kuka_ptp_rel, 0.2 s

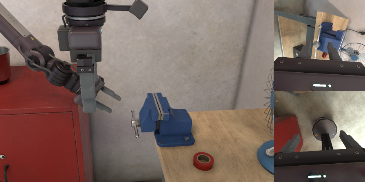R joints 135 -4 -106 78 -82 48 169, 438 77 362, 0 0 -100, 0 -100 0, 110. L joints 7 106 -54 117 11 -18 10, 483 460 105, 80 4 -60, 60 7 80, 45. Torso joints 805. Camera 469 -382 596, 10 88 -47, 99 -11 1

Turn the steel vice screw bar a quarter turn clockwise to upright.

R: PTP_REL {A1 0.00, A2 0.14, A3 0.05, A4 0.16, A5 0.01, A6 -0.06, A7 0.05}
L: PTP_REL {A1 -0.75, A2 -2.15, A3 0.08, A4 -2.53, A5 1.67, A6 2.26, A7 -4.18}
